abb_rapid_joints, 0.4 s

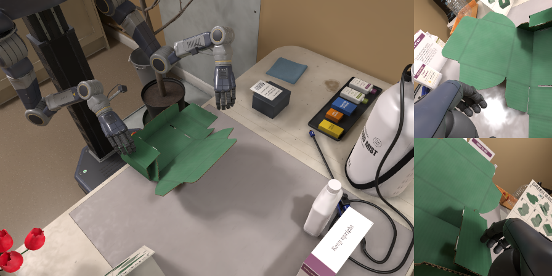R joints -9 -1 -26 115 -36 -73 41, 447 -85 831, 28 -5 -96, 95 -15 29, 64, tips 14 7 124, 21 86 125, 4 85 125, -13 81 121, -27 82 109. L joints 14 48 8 69 27 -100 -57, 590 266 887, -1 0 -100, -69 72 1, 47, tips 15 -16 124, 21 -78 125, 4 -78 125, -12 -79 122, -28 -80 109. Torso joints 536. Base. Camera 1198 -370 1719, -48 43 -76, 72 69 -6
T_ROB_R: MoveAbsJ [-8.8,-1.0,-25.7,115.0,-36.0,-73.0,41.1], vmax, fine, tool0;
T_ROB_R: g_MoveTo 63.8;
T_ROB_R: Set_thumb [14.3,6.7,124.0];
T_ROB_R: Set_index [21.0,86.2,125.1];
T_ROB_R: Set_middle [3.8,84.8,124.9];
T_ROB_R: Set_ring [-12.6,80.6,121.3];
T_ROB_R: Set_little [-27.2,82.4,108.8];
T_ROB_L: MoveAbsJ [13.6,48.2,8.4,69.4,27.5,-100.2,-56.8], vmax, fine, tool0;
T_ROB_L: g_MoveTo 47.1;
T_ROB_L: Set_thumb [14.7,-15.8,124.5];
T_ROB_L: Set_index [20.7,-78.0,125.4];
T_ROB_L: Set_middle [4.2,-77.7,125.4];
T_ROB_L: Set_ring [-12.4,-78.7,121.9];
T_ROB_L: Set_little [-27.6,-80.3,109.0];
Set_torso [535.6];
Set_base [0.0,0.0,0.0];

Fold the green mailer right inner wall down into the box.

T_ROB_R: MoveAbsJ [-8.7,-1.0,-25.6,114.6,-35.5,-73.2,41.1], vmax, fine, tool0;
T_ROB_R: g_MoveTo 61.1;
T_ROB_R: Set_thumb [15.4,8.3,124.0];
T_ROB_R: Set_index [21.4,84.9,125.3];
T_ROB_R: Set_middle [4.0,84.2,125.5];
T_ROB_R: Set_ring [-12.7,80.4,121.3];
T_ROB_L: MoveAbsJ [13.5,51.0,8.2,64.1,26.8,-96.4,-56.9], vmax, fine, tool0;
T_ROB_L: g_MoveTo 47.5;
T_ROB_L: Set_thumb [15.0,-16.1,124.2];
T_ROB_L: Set_index [20.7,-77.9,125.4];
T_ROB_L: Set_ring [-12.5,-78.6,121.9];
T_ROB_L: Set_little [-27.8,-80.2,108.7];
